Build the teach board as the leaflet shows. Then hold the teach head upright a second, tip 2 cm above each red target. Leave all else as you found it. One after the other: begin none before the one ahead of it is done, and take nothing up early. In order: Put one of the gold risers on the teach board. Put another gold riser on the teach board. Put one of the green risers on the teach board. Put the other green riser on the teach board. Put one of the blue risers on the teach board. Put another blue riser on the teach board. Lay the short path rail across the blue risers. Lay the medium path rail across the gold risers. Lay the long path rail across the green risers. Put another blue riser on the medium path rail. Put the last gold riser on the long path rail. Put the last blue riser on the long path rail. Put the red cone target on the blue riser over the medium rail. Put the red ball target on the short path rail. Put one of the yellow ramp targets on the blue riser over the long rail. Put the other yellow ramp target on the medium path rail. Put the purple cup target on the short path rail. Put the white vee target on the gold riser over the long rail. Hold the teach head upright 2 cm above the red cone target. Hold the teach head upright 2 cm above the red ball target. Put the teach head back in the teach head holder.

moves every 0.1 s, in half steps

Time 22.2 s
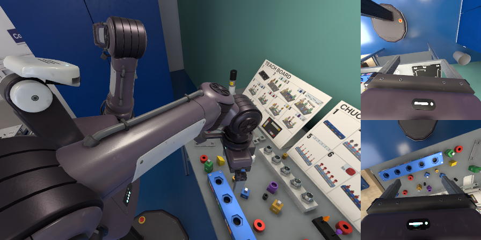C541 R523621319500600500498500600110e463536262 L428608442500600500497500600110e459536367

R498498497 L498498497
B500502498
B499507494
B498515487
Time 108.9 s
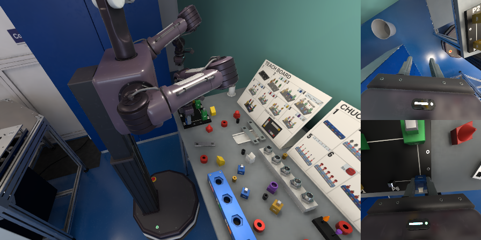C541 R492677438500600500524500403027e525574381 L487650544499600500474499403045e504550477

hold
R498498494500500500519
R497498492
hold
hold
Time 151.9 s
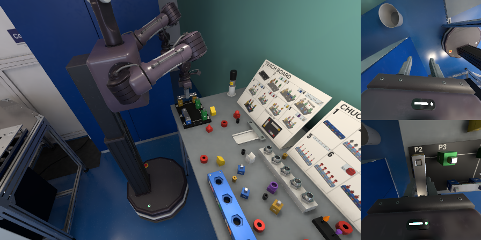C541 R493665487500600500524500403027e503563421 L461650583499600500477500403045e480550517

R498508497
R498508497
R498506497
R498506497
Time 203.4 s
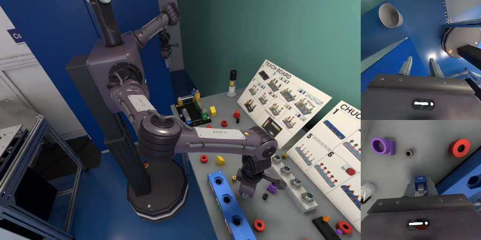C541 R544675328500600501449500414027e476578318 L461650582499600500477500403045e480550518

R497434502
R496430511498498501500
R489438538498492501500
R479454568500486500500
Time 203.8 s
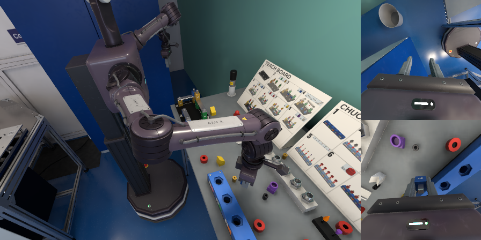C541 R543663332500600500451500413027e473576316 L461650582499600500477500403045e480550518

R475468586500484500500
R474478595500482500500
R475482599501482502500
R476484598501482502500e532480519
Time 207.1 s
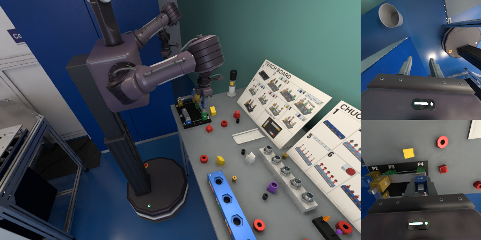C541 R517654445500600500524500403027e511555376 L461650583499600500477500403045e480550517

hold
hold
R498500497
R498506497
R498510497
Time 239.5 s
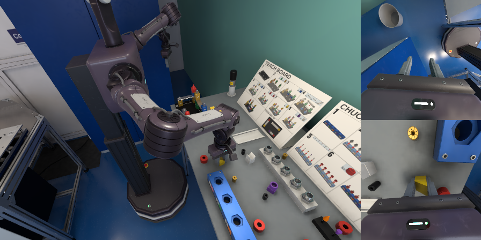C541 R527681367500600500407500464027e480577320 L461650582499600500477500403045e480550517

R500490500
R500478500
R500462500
R498446501
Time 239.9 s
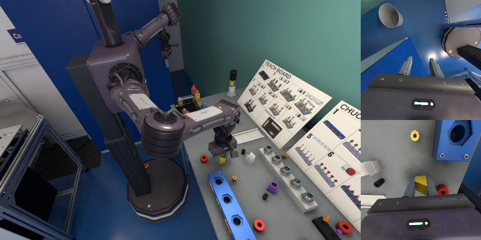C541 R527676367500600500407500464027e479577319 L461650582499600500477500403045e480550517

R498434501
R499430506500498500500
R497436522500490500500
R494448539498480501500
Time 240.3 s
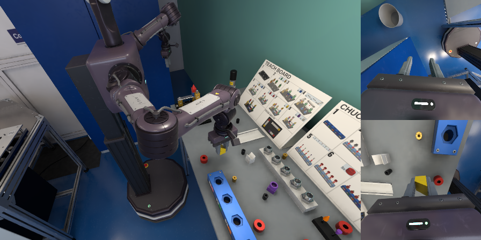C541 R527661370500600500409500459027e476575318 L461650582499600500477500403045e480550517

R491464552498472501500
R489478561500468500500
R488482564500466500500e541474532
R488482564501466502500
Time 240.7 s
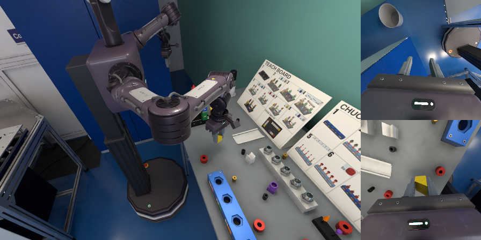C541 R525655383500600499422500438027e484570324 L461650583499600500477500403045e480550517

R488482564501466502500e540466537
R488482564502466499500e538460544
R490480563502466499500
R487482562500466500500
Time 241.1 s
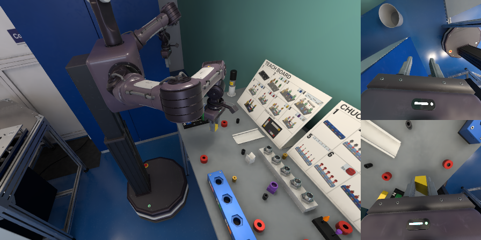C541 R523652398500600500441500420027e492563332 L461650583499600500477500403045e480550518

R489482561500466500500
R491480562501466502500e533474550
R490480563501466502500e528468554
R490480563502466499500e525460559
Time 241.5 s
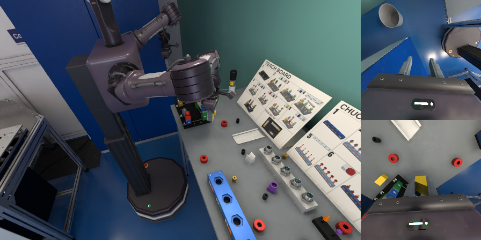C541 R521648412499600500464500407027e499557343 L461650583499600500477500403045e480550518

R491480562502466499500
R493480563500466500500
R490484563501466502500e520480560
R490482560501466502500
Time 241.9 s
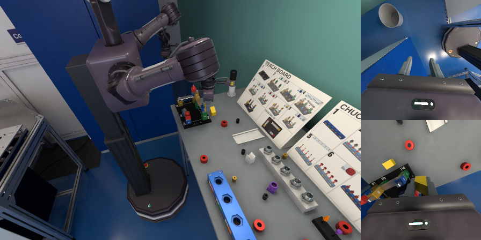C541 R519644426499600500490500401027e504550356 L461650583499600500477500403045e480550518

R490482560500466500500
R489482561502468499500
R489484558502468499500
R491490552500470500500
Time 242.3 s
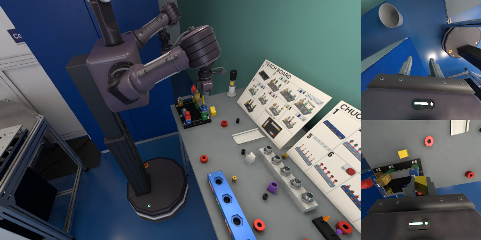C541 R517640440499600500515500401027e506547368 L461650583499600500477500403045e480550518

R492508539500478500500
R494522525503486500500
R497522510
R499514498500498500500
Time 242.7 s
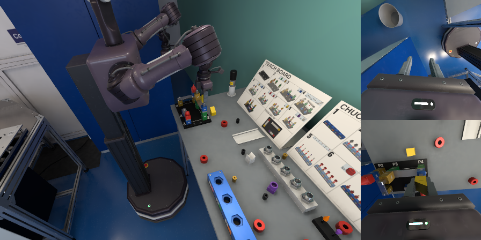C541 R517644445499600500524500403027e508549375 L461650583499600500477500403045e480550517

R498508497
hold
hold
hold
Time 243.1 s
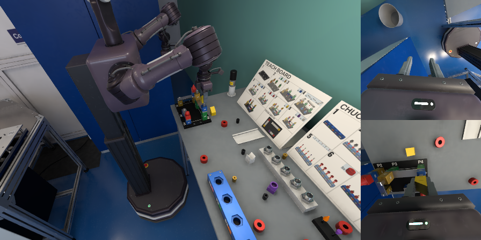C541 R517645445499600500524500403027e508549376 L461650583499600500477500403045e480550518

hold
hold
R499498496
R500498493
hold
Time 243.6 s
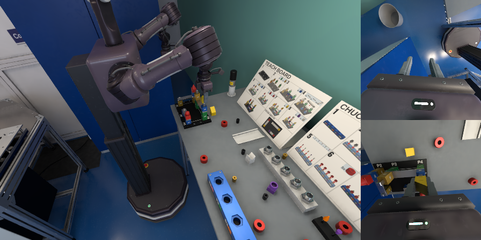C541 R517645444499600500524500403027e508549375 L461650583499600500477500403045e480550518

hold
hold
R497502500
R497506500
R498510497
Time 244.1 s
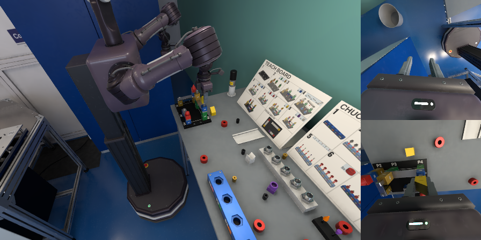C541 R517646444499600500524500403027e508549375 L461650583499600500477500403045e480550518

R499510496
R499510496e500500507
R498508497
R498506497
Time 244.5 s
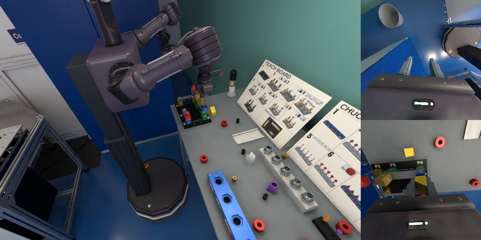C541 R517648444499600500524500403027e509550376 L461650583499600500477500403045e480550518

R499508498
R499508498
R498506497
R498506497
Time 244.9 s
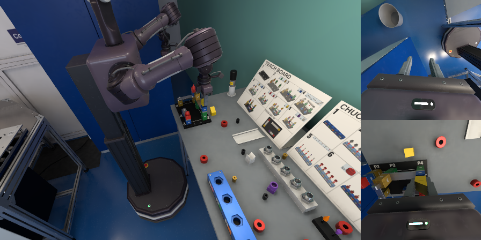C541 R517650444499600500524500403027e509551376 L461650583499600500477499403045e480550518

R498508497
R498508497
R498508497
R498508497
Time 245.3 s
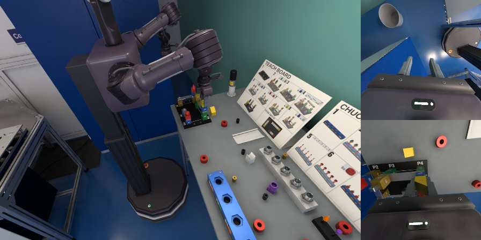C541 R517652444499600500524500403027e510552377 L461650583499600500477500403045e480550518

R498508497
R496508495
R498512494
R499500498500500500500
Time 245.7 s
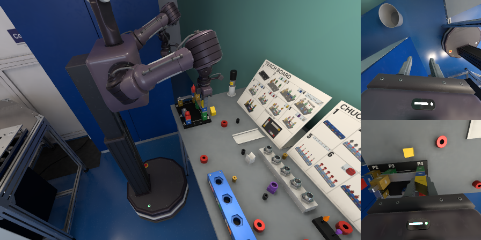C541 R517653444500600500524500403027e510552377 L460650583499600500477500403045e480550518

R498500497
hold
hold
hold
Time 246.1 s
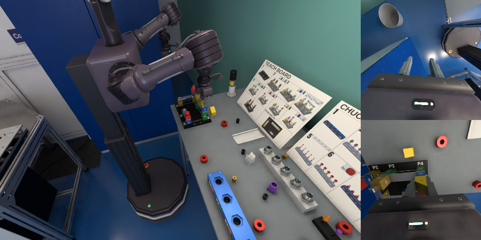C541 R517653444500600500524500403027e510552377 L461650583499600500477499403045e480550518

hold
R498500497500500500519
hold
hold
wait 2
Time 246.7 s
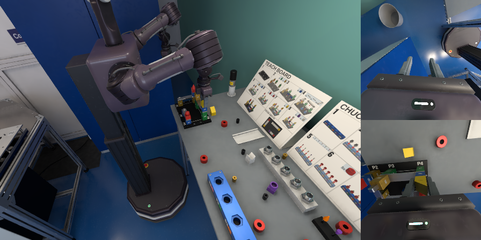C541 R517653444500600500524500403040e510552377 L461650583499600500477500403045e480550518

R498498497
hold
hold
R507498500
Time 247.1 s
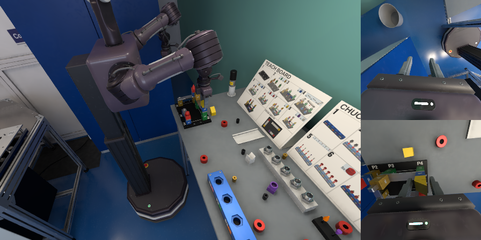C541 R517653444500600500524500403046e510552377 L461650583499600500477500403045e480550518

R518498501
R534496505
R543496510
R544500519
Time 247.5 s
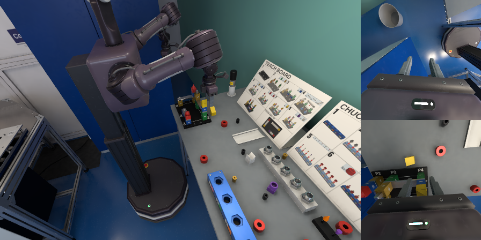C541 R525652446500600500524500403046e510552379 L461650583499600500477500403045e480550518

R540508527
R532526543500498500500
R521544552
R508562534
